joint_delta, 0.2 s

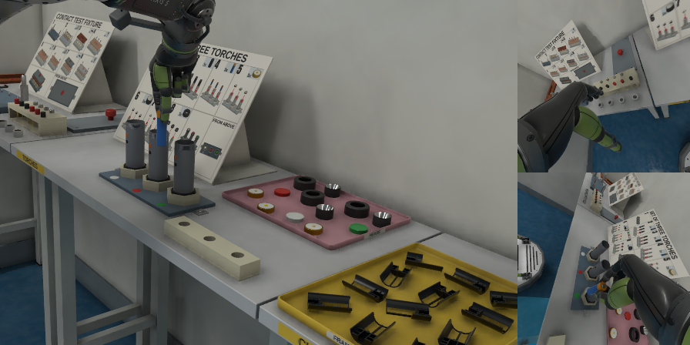R joints 52 118 -60 118 134 -56 -58, 287 -427 182, 0 0 -100, 67 74 0, 5, tips 15 32 124, 16 60 125, 7 45 63, -10 41 57, -21 41 52. L joints 87 67 -77 140 62 -86 72, 389 215 182, 0 0 -100, -100 0 0, 96, tips 15 12 123, 21 -106 124, 4 -106 125, -13 -107 122, -28 -104 102. Torso joints 380. Base. Camera -569 -1053 422, 85 43 -31, 47 -88 7

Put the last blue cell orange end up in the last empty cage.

R439454605533455530620495t501512496i502488496m500500500r500500500l500500500 L499500499500499501500500
